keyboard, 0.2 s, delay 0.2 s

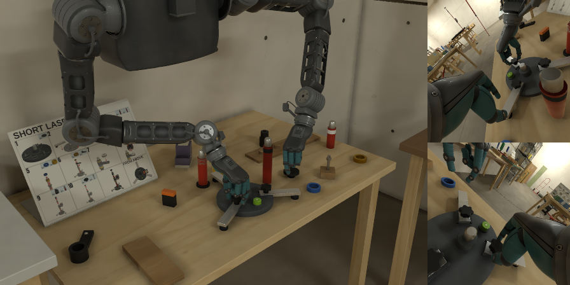R 52 752 1204, 0 100 0, 81 0 -59, 20, tips 13 23 124, 15 70 126, 7 45 69, -10 42 61. L 230 702 1300, 0 100 0, 49 0 87, 18, tips 16 -24 124, 15 -70 126, 7 -43 74, -10 -40 66. Base. Camera 805, -1 42 91, 100 2 0

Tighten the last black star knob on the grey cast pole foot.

R> x6 thumb -12 6 1 index 11 -6 0
